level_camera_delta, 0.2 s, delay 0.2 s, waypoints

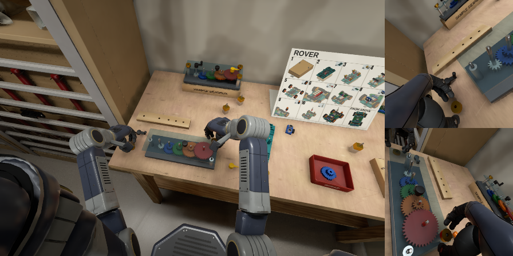R 86 604 362, 0 100 0, -54 0 84, 34, tips 16 22 124, 24 72 125, 6 72 126, -10 41 65, -22 39 59. L -258 652 371, 0 100 0, -21 0 -98, 34, tips 15 -23 125, 24 -71 125, 6 -72 126, -10 -40 66, -21 -39 60. Base. Head 12 55. Camera 685, 0 82 57, 100 0 0

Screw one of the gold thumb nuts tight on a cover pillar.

R500501500500500500487t500503500i500490500m500492499r500500499l500500500 L500500500500500500501t499501499i500500500m500500500l500500500 B500500500 E500500
